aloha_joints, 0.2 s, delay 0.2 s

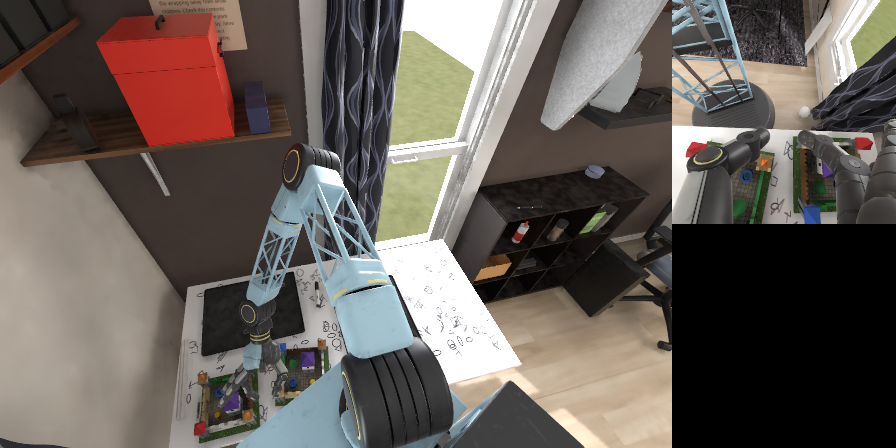R joints 23 78 30 119 -31 26 -40, 368 152 243, -52 34 -78, 44 89 9, 37, tips 0 -31 176, 30 125 157, 0 29 178, -30 124 157. Torso joints 864. Base. Camera 4 153 1306, 55 -43 -72, -62 -79 0
[0.406, 1.367, 0.518, 2.069, -0.535, 0.454, -0.697, 0.24, 0.000, -0.031, 0.176, 0.030, 0.125, 0.157, 0.000, 0.029, 0.178, -0.030, 0.124, 0.157, 0.864, 0.000, 0.000, 0.000]

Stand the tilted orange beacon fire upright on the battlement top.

[0.317, 1.311, 0.552, 2.118, -0.534, 0.478, -0.671, 0.29, 0.000, -0.035, 0.176, 0.030, 0.125, 0.157, 0.000, 0.034, 0.178, -0.030, 0.125, 0.157, 0.864, 0.000, 0.000, 0.000]
